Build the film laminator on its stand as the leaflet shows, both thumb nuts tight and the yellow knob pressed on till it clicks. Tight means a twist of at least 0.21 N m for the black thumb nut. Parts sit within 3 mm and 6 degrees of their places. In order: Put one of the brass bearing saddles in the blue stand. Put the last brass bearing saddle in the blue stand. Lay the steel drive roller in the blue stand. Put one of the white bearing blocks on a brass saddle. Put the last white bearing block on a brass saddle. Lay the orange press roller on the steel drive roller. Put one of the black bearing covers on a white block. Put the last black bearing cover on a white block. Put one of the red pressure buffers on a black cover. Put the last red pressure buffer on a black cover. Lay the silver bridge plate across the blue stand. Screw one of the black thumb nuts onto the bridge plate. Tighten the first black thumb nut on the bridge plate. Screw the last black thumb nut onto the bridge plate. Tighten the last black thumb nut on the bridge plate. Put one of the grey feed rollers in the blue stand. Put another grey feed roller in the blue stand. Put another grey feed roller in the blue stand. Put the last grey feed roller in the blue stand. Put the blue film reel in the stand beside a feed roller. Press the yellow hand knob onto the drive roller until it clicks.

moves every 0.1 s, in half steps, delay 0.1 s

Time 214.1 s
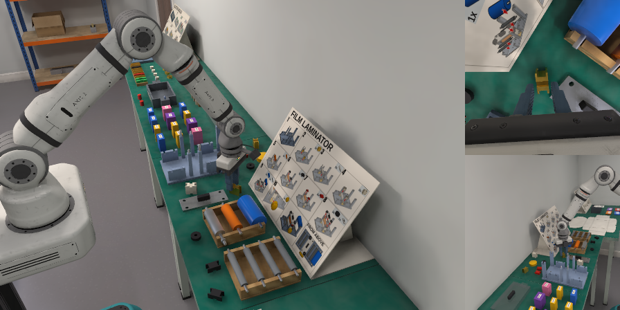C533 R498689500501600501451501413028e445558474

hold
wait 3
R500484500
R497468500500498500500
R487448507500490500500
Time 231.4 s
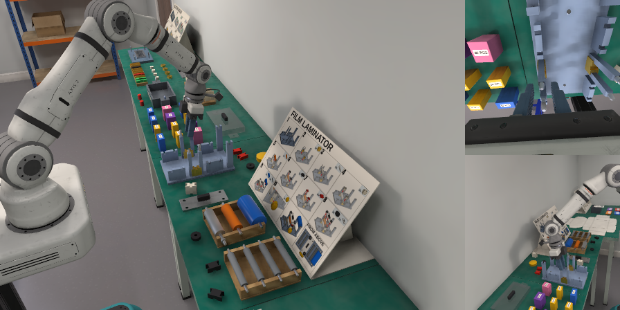C533 R459667553479598494533501406028e423556499

R510456457497514497513
R521470432496522496500
R529478409496532493500
R532484395494540492500
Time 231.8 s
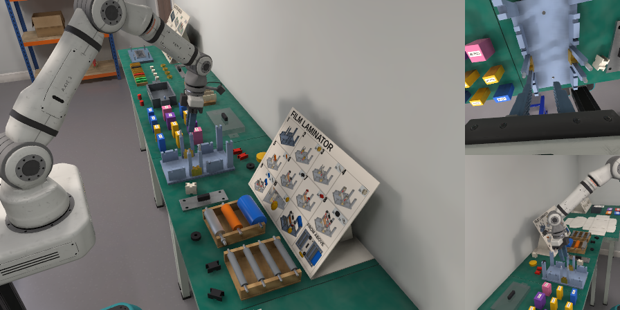C533 R462658543481598495522499402039e421548492

R531492386493546490500
R533498385493550490500
R531506383493554490500
R530512385494556489500
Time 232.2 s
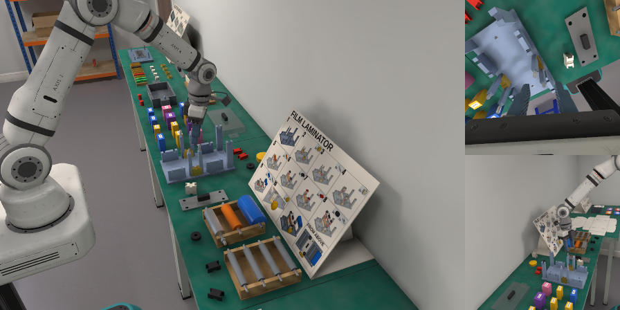C533 R469657520486599496488495401041e421540479

R527520388494558489500
R526528392496558490500
R526534392496558490500
R526534392497558489500
